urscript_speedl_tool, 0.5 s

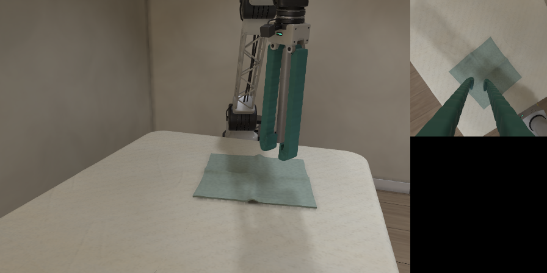R 192 294 826, 1 99 11, -54 -9 83, 42. Camera 1237, 0 31 95, 100 0 0

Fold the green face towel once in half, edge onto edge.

speedl(in_tool([-0.121, 0.065, 0.013, 0.05, 0.06, -0.66]), a=5)
rq_move(199)
